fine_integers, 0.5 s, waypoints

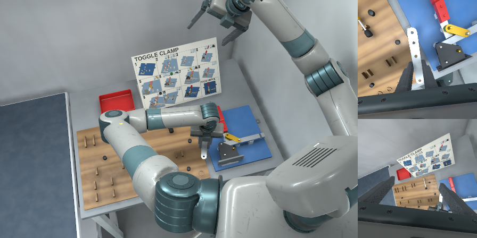R 683 221 557, 23 43 -87, -2 -89 -45, 128. L 469 186 108, -1 0 -100, 5 -100 0, 24. Camera -100 211 1292, 50 8 -86, 13 -99 -1
68299,22097,55695,-26655,1055,-3089,12800,46929,18593,10815,-31380,-790,80,2354

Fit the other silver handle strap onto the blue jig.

68283,22097,55704,-26649,1054,-3083,12800,53401,7837,10411,-30893,-5704,-40,0
